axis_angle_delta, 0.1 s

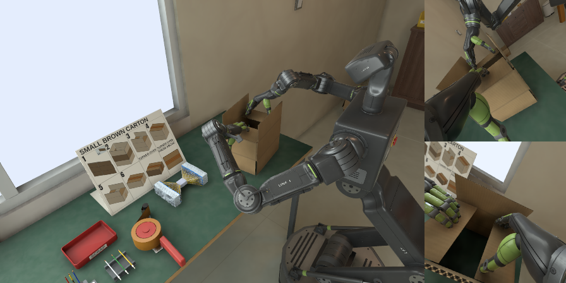R 483 -36 204, 0 27 -96, 100 3 1, 96, tips 16 -12 123, 22 105 124, 4 107 125, -13 108 122, -28 104 102. L 471 158 161, 1 -26 -97, -3 97 -26, 96, tips 15 36 106, 21 -131 106, 3 -134 106, -13 -131 104, -30 -123 86. Base. Camera -116 1032 942, 52 -62 -58, -79 -61 -6

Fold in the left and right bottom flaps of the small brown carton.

right position: -0.1 -3.4 3.1; rotation: 0.50 0.85 0.15 0.4; thumb: -0.1 0.0 0.0; index: -0.1 0.0 0.0; middle: 0.0 -0.1 0.0; ring: 0.0 -0.1 0.0; little: 0.0 0.0 0.0
left position: 0.4 0.5 3.5; rotation: 0.99 -0.03 -0.12 0.7; thumb: 0.0 0.0 0.1; index: 0.0 0.1 0.1; middle: 0.1 0.2 0.1; ring: 0.0 0.0 0.0; little: -0.1 -0.2 -0.3
base: 0.0 0.0 0.0
